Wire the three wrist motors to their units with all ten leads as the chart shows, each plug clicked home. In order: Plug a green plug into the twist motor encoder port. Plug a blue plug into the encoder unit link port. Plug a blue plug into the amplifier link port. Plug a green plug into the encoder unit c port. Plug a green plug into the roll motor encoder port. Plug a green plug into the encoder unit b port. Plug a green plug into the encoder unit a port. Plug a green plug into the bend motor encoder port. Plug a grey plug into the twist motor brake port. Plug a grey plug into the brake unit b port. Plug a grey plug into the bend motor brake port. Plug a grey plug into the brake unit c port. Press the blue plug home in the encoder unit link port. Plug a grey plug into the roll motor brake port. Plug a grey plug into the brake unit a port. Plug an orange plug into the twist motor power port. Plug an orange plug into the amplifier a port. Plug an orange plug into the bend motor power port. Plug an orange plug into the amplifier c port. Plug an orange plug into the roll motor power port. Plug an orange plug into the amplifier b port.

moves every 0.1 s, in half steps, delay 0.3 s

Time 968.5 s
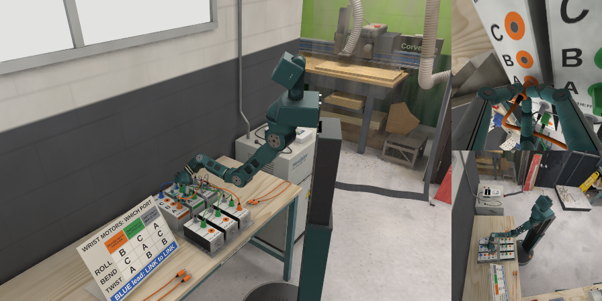C529 R430778620479584449596527504012t500483652i507504648m484509652e512735610

R500504500t499513493m515487490
R500506500t499514493m515487490
Rt499515492i496499498m517485489
R500506500t499517491i494497497m518484487
Rt499518490i492496495m520483485
R499506498t499518490m520483485
R499508498t499518491i492497496m519484487
Rt499518491i493497496m519484487
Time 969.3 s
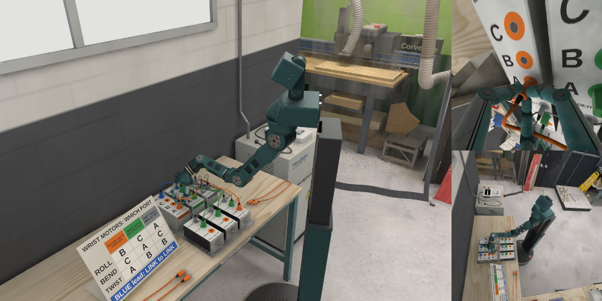C529 R430778620479584449596527504012t500484652i507504648m484509652e512735611

R499510498t499518490i493497496m519484486
R498512496t499518490i493497496m519483486
R498512496t499518491m519483487
R500514496t499518491i493497497m519483487
